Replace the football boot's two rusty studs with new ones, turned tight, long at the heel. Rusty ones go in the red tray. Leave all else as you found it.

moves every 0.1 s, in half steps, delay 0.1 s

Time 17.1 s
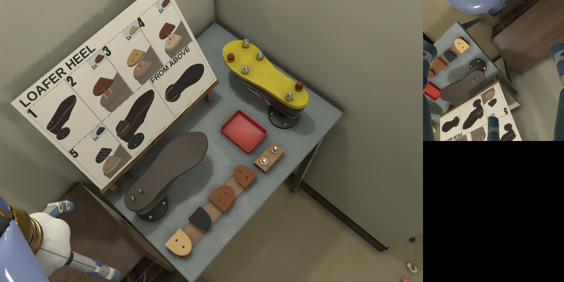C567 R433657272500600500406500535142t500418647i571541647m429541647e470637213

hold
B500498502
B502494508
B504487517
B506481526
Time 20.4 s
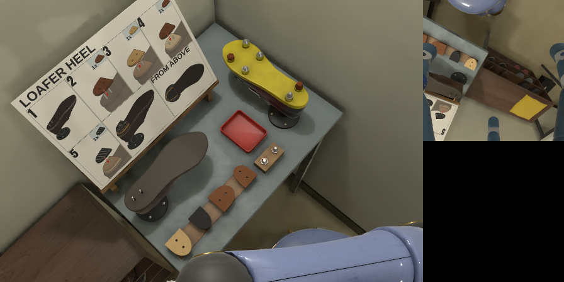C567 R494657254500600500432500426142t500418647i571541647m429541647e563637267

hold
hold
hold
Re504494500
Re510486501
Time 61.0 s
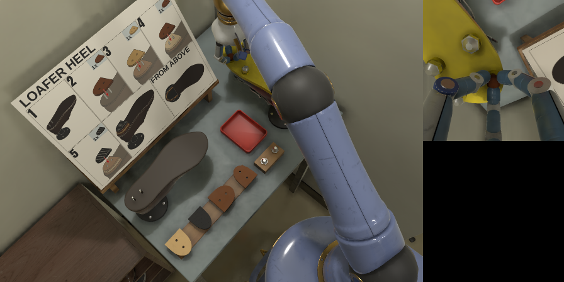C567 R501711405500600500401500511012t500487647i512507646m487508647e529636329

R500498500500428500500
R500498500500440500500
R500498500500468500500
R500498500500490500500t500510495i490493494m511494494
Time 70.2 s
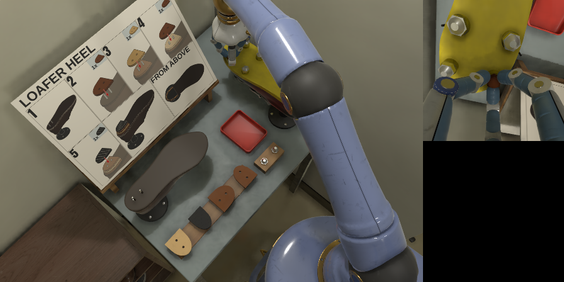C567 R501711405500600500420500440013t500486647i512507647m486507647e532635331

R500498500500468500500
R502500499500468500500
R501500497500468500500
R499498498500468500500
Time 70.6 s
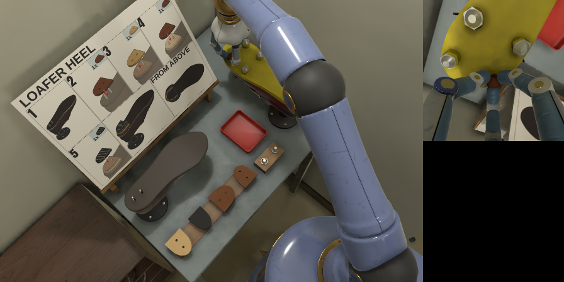C567 R501711404500600500436500423013t500486647i512507647m486507647e533635331

R500498500500468500500t500508496i494495496m510497495
R500498500498468501500i493494496m511497495
R502498499498468501500
R502498499500468500500
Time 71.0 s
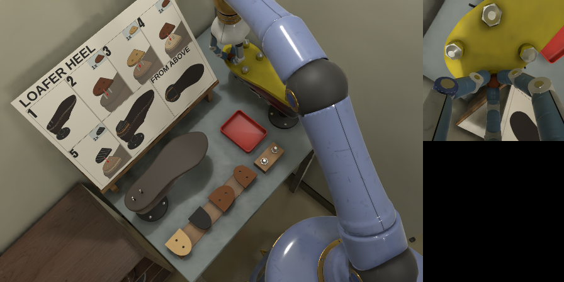C567 R501711405500600499453499412012t500487647i512507647m487507647e534635332

R500498500500468500500i492494495
R500498500500468500500t500509496i491494495m511495494
R500498500500474500500
Rt500506497i494495496m508496496
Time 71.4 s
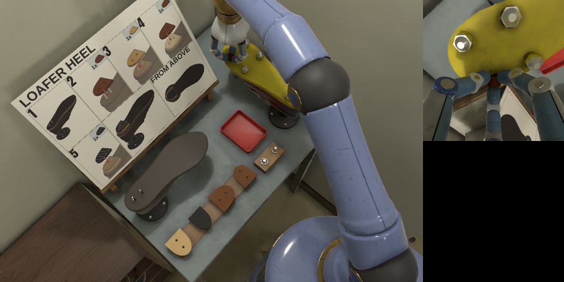C567 R501711404500600499476499403012t500487647i512507647m487507647e535636332

R502498499500496500500m508497496
hold
Ri494495497
Rt500504499i497497499m505498498
Rt500501500i499500500m501500500
R500500500t500499500i501500500m499500500
R500500500t500498500i501501500m499501500
Rt500498499i502501499m498501499
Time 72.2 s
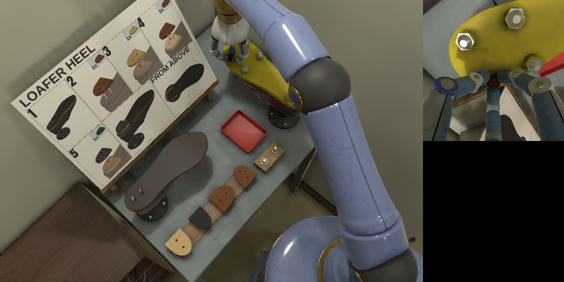C567 R501711404500600499477499403016t500485647i514508647m485508647e535636332

hold
hold
Rt500499500m501500500
Rm501500500
hold
Ri500500501
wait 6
R500500500500512500500
R500500500500536500500
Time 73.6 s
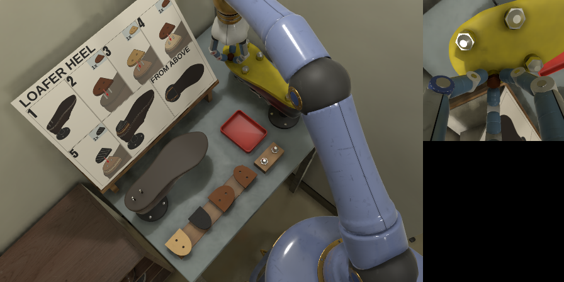C567 R501711404500600499477499403019t500483647i515509647m485509646e535636332

R500500500500556500500
R499498498500564500500
R499498498500564500500
R500500500500562500500
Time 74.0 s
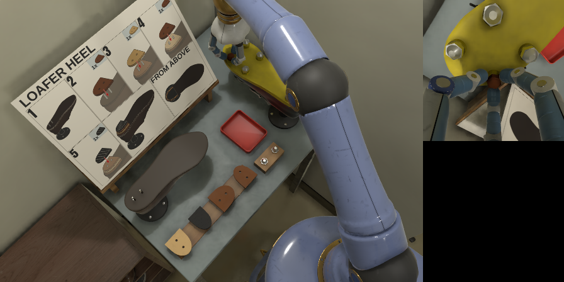C567 R500711404500600499441499419019t500483647i515509647m485509646e534636332

R500500500500564500500
R500500500499564498500
R499498498499564498500
R500500500500564500500
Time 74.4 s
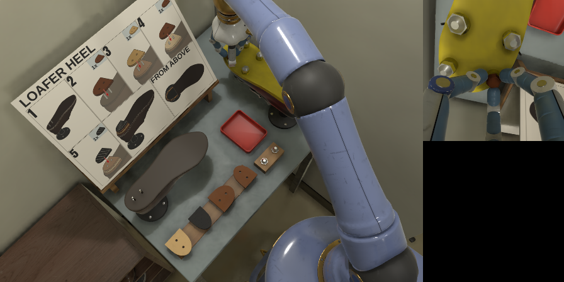C567 R501711405500600499411500454019t500483647i515509647m485509646e532636331

R502500499502564499500
R500500500500562500500
R500500500500564500500
R500500500500564500500
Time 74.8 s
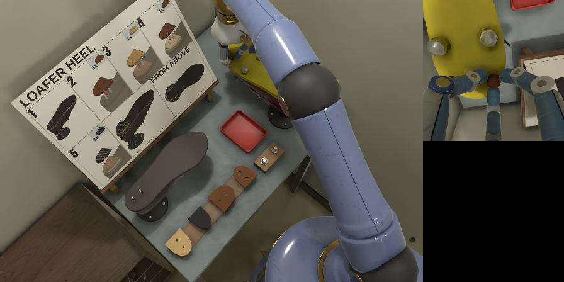C567 R501711405500600499400500493019t500483647i515509647m485509646e531636330

R500498500500564500500
R500498500500564500500
R500500500499564498500
R499500498499564498500
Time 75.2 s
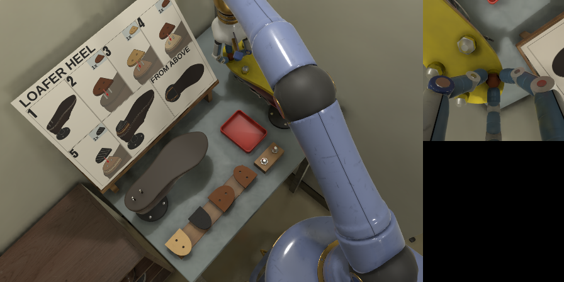C567 R501711405500600499410500544019t500483647i515509647m485509646e528636329

R500500500500564500500
R500500500500564500500
R503500501502562499500
R500500500502564499500
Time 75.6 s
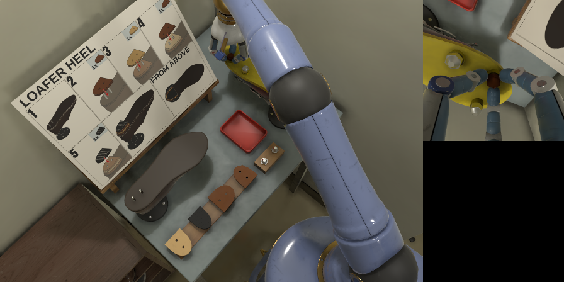C567 R501711405500600499440501580019t500483647i515509647m485509646e527637329

R500498500500564500500
R500498500500564500500
R500500500500564500500
R500500500500564500500
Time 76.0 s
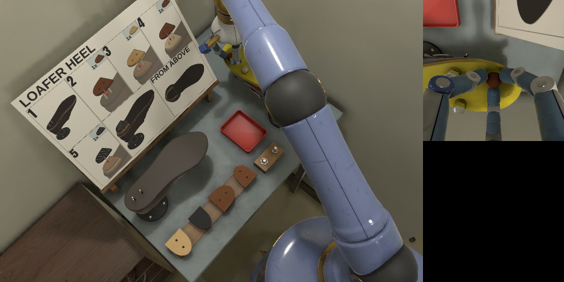C567 R501711404500600499482501598019t500483647i515509647m485509647e525637328

R503500501500564500500
R500500500500550500500
R500500500500528500500
R500500500
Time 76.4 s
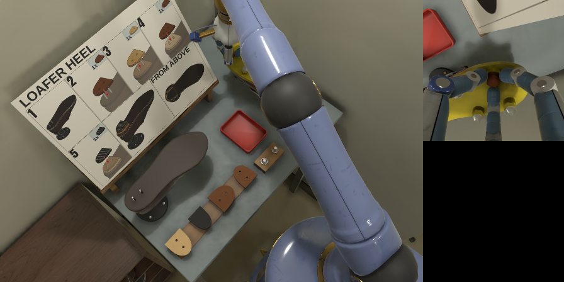C567 R501711404500600499519501598019t500483647i515509647m485509647e524638327

hold
hold
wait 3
Rt500505500i495497500m504497500
hold
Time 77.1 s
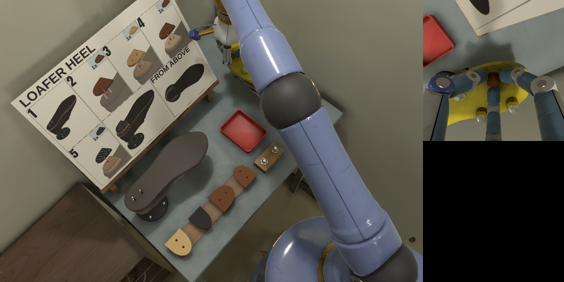C567 R501711404500600499523501597019t500483647i515509647m485509647e524638327

Rt500506500i495497500m504497500
Rt500502499i497498498m502499499
R500500500t500505497i493496496m506497497
Rt500509495i489493493m510495494
Ri488493493m510494494
hold
Rt500506497i492495496m506496497
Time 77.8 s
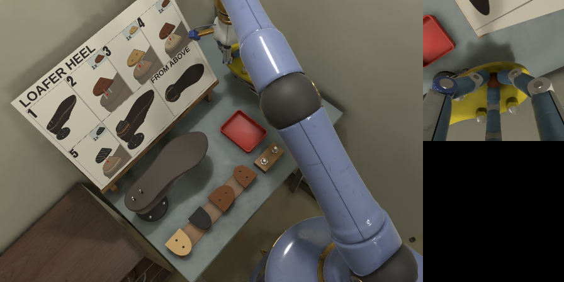C567 R501711404500600499523501597013t500486647i512507647m488507646e524638327

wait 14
R500498500500484500500
R500498500500454500500
R500500500500430500500
R502500499500422500500m508497496
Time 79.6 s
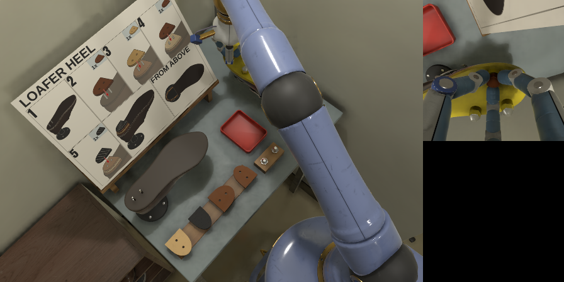C567 R501711404500600499494501600013t500486647i512508647m487506647e525637328

R502498499500420500500t500507497i491493495m509496496
R500498500500420500500t500508496i490493494m510496495
R500498500500420500500i490492494m510495495
R500498500498420501500
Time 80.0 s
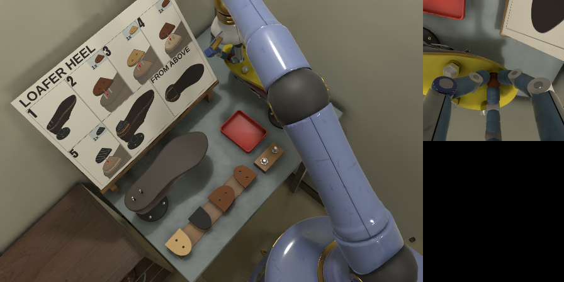C567 R501711405500600500441501581012t500486647i512508647m488507646e527636329

R502498499498420501500
R502498499500420500500
R500498500500420500500
R500498500498420501500
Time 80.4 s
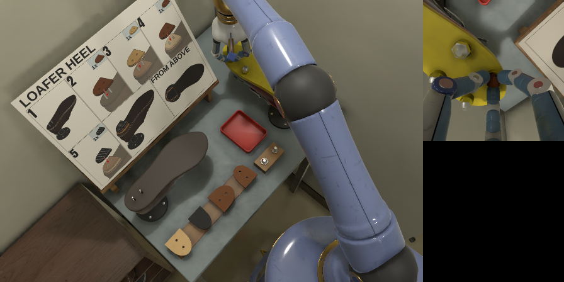C567 R501711405501600499409501542012t500486646i512508647m487507646e529636330

R502498499498420501500
R502498499501418502500
R502498499501420502500
R500498500500420500500
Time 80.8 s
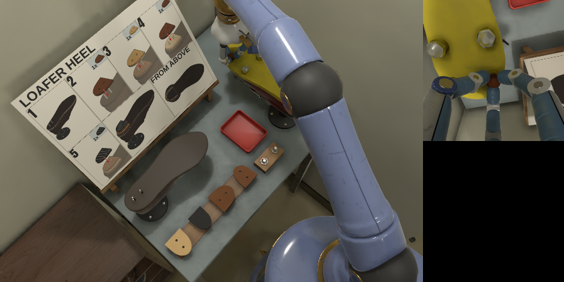C567 R501711405500600499401500484012t500486646i512508647m487507647e532636331

R500498500500420500500
R500498500500420500500
R502498499500420500500
R500498500500420500500
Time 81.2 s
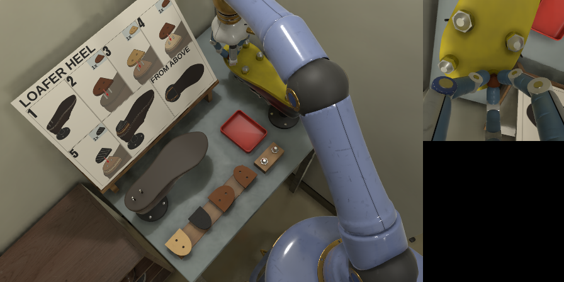C567 R501711405500600499426500433012t500486646i512507647m487507647e534636332

R500498500500420500500
R502498499500420500500
R502500499498420501500
R500498500498420501500
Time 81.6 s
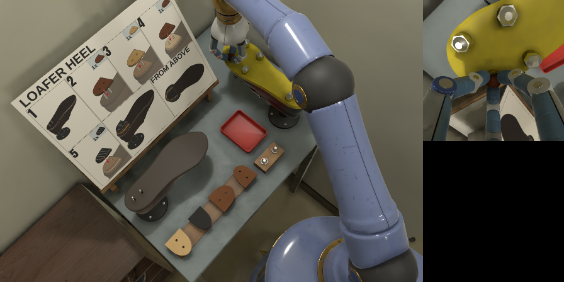C567 R500711404501600499475500403012t500486646i512507647m487507647e537636333

R500498500500434500500
R502500499501466502500m511496494
Rt500507497i492493495m510497495
R500498500500500500500t500506498i493494496m508498496
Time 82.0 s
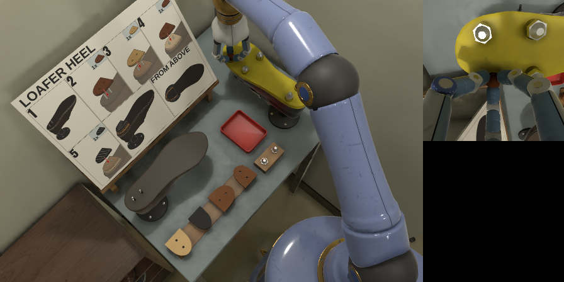C567 R501711404500600499512499401012t500486646i512507647m487507646e539636334

Rm509497496
Rm508497496
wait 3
R500496500
hold
hold
R500500500t500507496i491493494m510496495
hold
hold
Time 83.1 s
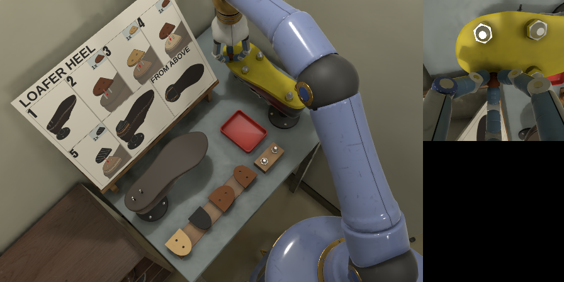C567 R500711404501600499512499401012t500486647i512507647m488507646e539636334

Rt500507497i491493495
hold
hold
Rt500506498i492494496m508496496
hold
hold
Ri492495496m507496497
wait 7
Rt500504499i495497498m504498498
Rt500501500i499499500m501500500
Rt500499500i501500500m499500500
Rt500498500i501501500m499501500
Rt500498499i502501499m498501499
Rt500498500m498501500
hold
Rt500499500m500501500
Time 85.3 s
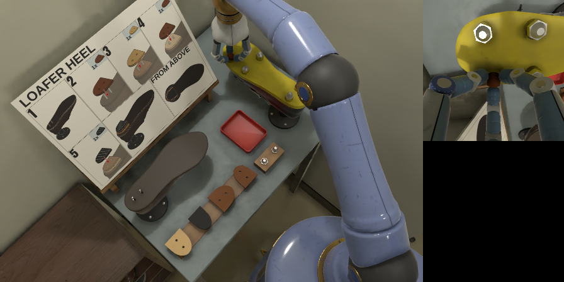C567 R500711404501600499512499401018t500483647i514509647m485509647e539636334

Rm501500500
hold
Ri500499500
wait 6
R500500500500510500500
R500500500500534500500
R500500500500554500500
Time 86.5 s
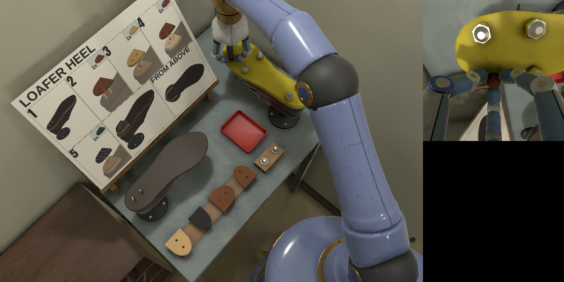C567 R500711404501600499506499400018t500482647i515508647m486509647e539636334

R500498500500562500500
R500498500500564500500
R502500499500564500500
R500500500500564500500
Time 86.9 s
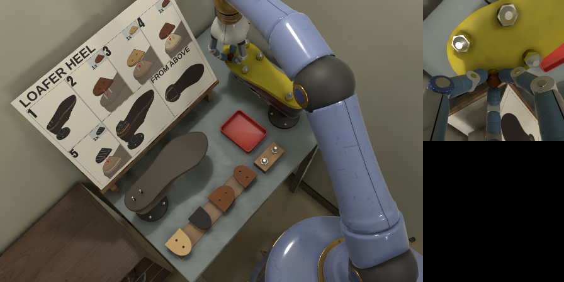C567 R500711404500600499457499410019t500482647i515508647m486509647e537636333

R500500500499564498500
R500500500499564498500m499499500
R500500500502564499500
R500500500502564499500
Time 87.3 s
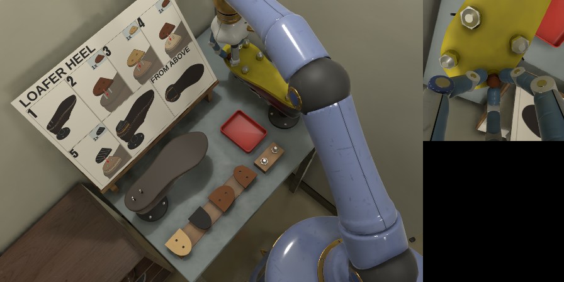C567 R500711405500600499421500439019t500482647i515508647m485508647e535636332

R502498499500564500500
R500498500500564500500
R500498500500564500500
R500500500500564500500
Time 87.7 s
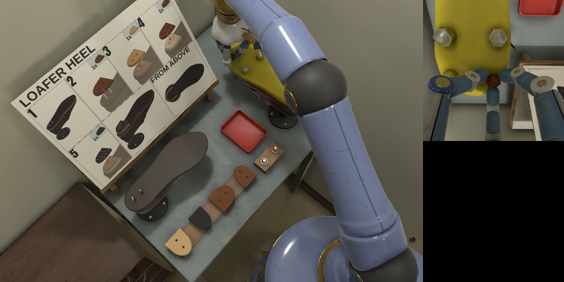C567 R501711405500600499402500480019t500482647i515508647m485508647e533636331

R500500500500564500500
R500500500500564500500m501500500
R500500500500564500500
R503500501499564498500
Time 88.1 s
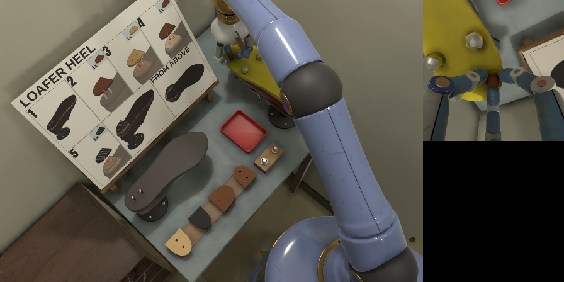C567 R501711405500600499402500522019t500482647i515508647m485508647e532636331

R500500500500562500500
R500500500500564500500
R502500499500564500500
R500500500500564500500
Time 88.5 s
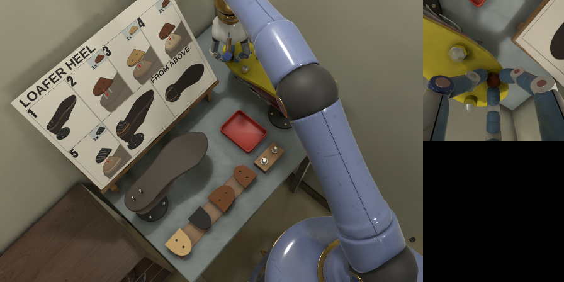C567 R501711405500600499426500567019t500482647i515508647m485508647e530636330

R500500500500564500500
R500498500500564500500
R500498500500564500500
R500500500499564498500
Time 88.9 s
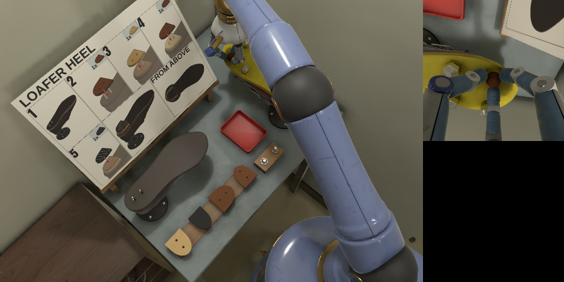C567 R501711405500600499459500591019t500482647i515508647m485508647e528636329

R500500500499554498500
R500500500500530500500
hold
hold
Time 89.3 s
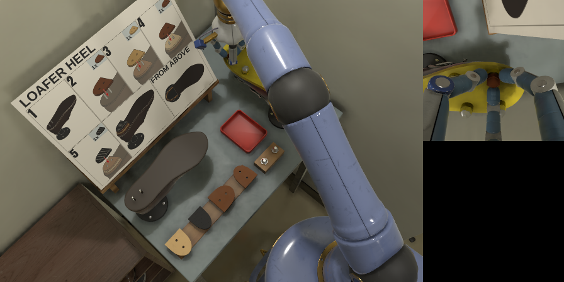C567 R501711404500600499488501599019t500482647i515508647m485508647e527637329

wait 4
Rt500505500i495498500m505497500
Rt500506500
Rt500506500i495497500m505497500
R499500498t500503498i497498498m504498498
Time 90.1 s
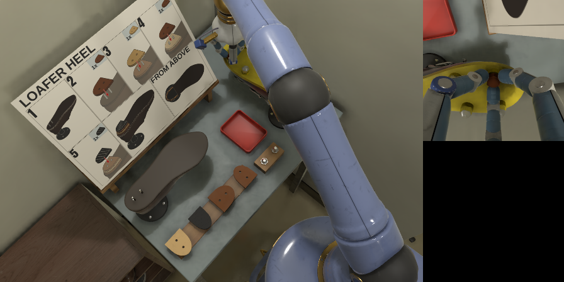C567 R501711404500600499488501599014t500485648i513508648m487507648e527637329

Rt500506496i493496495m508495495
Rt500508495i489494493m511493493
hold
Rm511494494
R500498500
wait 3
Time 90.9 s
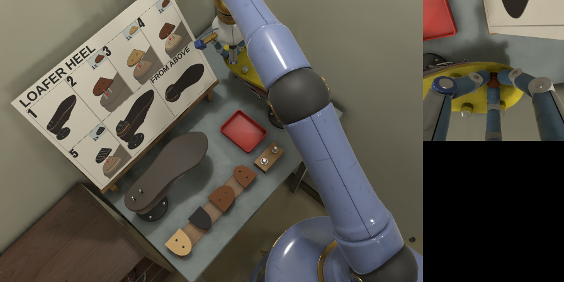C567 R501711404500600499488501599012t500486646i512508647m488507647e527637329

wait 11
R500498500500488500500
R500498500500458500500
R500498500500430500500
R500498500501418502500
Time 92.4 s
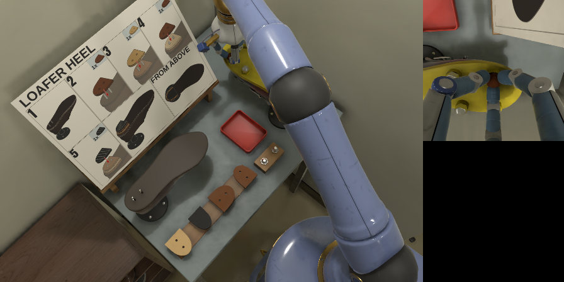C567 R501711405500600499462501592012t500486647i512508647m488507647e528636329

R500498500501418502500
R502498499500418500500
R502498499500418500500
R500498500500418500500
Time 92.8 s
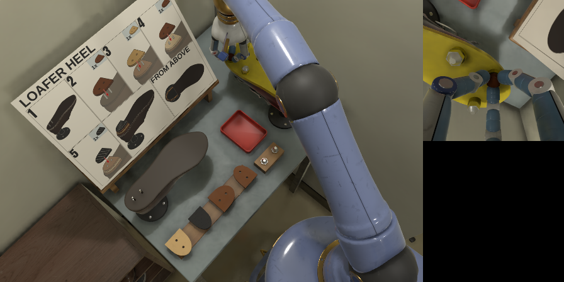C567 R501711405500600499421500561012t500486646i512508646m488507647e530636330

R500498500498418501500
R500498500498416501500
R502498499500418500500
R501498497500418500500
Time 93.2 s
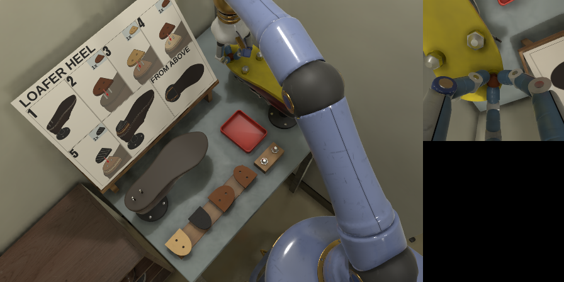C567 R501711405500600499400500498012t500486646i512508646m488507647e533636331

R499498498500418500500i491493495m511495494
R500498500500416500500
R500498500500418500500
R502498499500418500500
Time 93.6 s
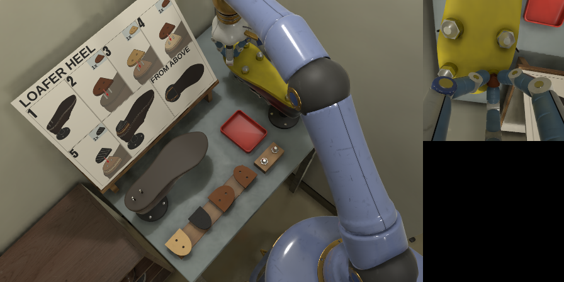C567 R501711405501600499414500448012t500486647i512507647m488507647e535636332

R501498497498418501500
R499498498498418501500
R500498500500416500500
R502498499501418502500
